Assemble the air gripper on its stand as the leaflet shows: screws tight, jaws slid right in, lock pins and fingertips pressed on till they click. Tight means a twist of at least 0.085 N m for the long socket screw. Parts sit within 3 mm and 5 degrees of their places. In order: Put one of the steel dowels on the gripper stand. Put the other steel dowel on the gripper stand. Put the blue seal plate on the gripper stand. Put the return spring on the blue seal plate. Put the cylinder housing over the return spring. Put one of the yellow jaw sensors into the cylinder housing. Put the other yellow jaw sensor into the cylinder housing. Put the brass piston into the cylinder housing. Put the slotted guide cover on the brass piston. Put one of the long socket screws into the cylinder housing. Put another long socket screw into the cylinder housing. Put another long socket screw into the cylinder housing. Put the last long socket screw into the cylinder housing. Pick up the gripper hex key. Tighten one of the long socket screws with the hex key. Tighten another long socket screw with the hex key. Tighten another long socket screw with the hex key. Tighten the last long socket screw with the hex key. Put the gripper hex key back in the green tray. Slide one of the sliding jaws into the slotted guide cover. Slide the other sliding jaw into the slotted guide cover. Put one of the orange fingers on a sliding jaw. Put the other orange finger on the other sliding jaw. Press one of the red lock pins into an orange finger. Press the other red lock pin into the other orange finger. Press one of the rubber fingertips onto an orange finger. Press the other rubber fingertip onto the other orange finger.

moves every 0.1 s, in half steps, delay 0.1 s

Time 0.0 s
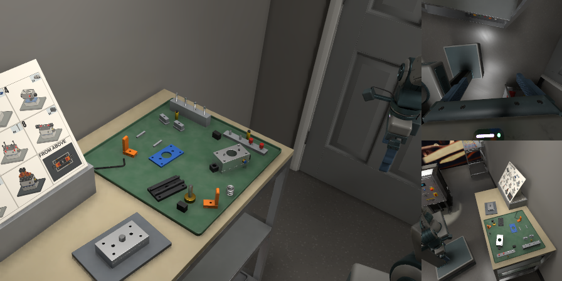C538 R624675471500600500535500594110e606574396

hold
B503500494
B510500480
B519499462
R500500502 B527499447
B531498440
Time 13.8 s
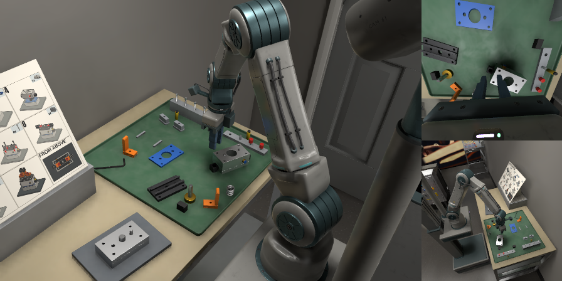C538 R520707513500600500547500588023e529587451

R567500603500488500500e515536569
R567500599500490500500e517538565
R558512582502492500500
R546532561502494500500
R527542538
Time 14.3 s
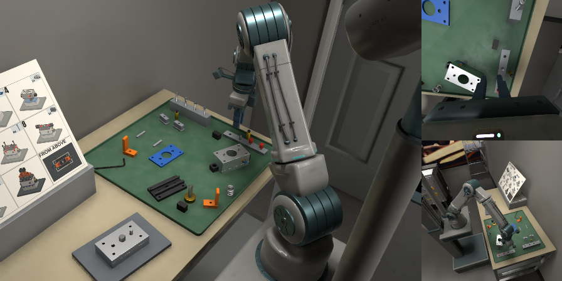C538 R538708540500600500538500593023e534597470

R511540517
R502524502
R500510498
hold
R500500500
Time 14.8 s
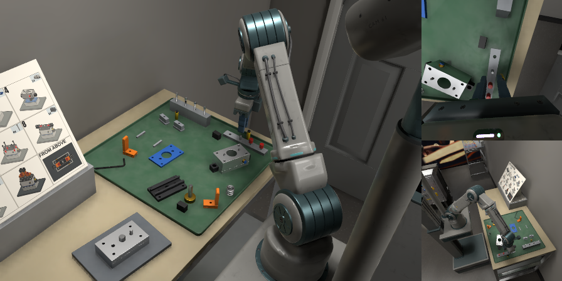C538 R542716545500600500536500593023e536602476

hold
hold
R498512502
R498526502
R498534502
R500534502500498500500
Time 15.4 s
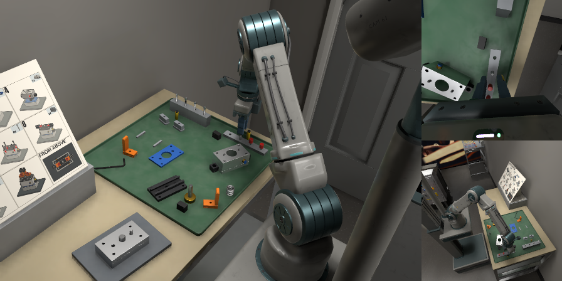C538 R541719545500600500537500593023e535604478

R500530502
R500522502
R500512500
R500504500
hold
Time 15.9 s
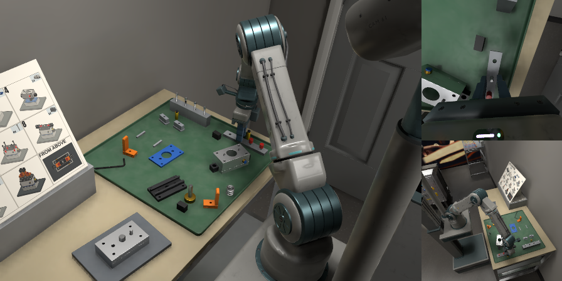C538 R541726546500600500536500593023e535608481

R500498500500500500478
hold
hold
hold
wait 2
R500482500
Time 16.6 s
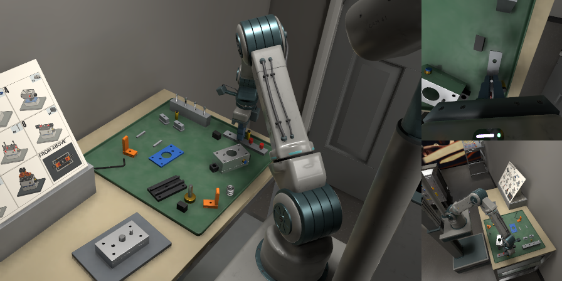C538 R542726546500600500536500593007e535608481

R498460500
R498430498
R495410492500502500500
R475420460500504500500e488448439
R449446426498506500500
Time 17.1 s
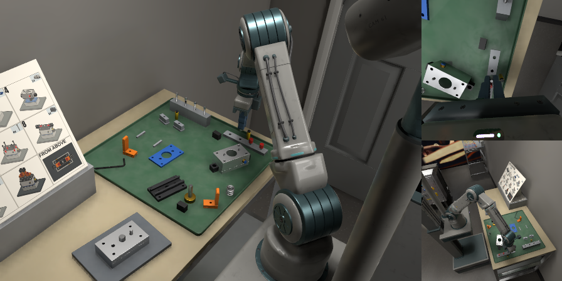C538 R541712545500600501536499593007e536600474

R433474403498510500500
R429492393498510500500
R426500388500510500500
R424500388500510500500
R424498390498510500500
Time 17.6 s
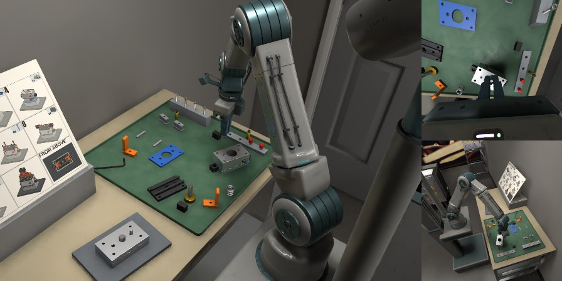C538 R524705520500600501544499590007e530587454

R423498392498510500500
R423500392498510500500e485482431
R424500390500510500500e487484433
R426498390500510500500e492486437
R428498391498510500500
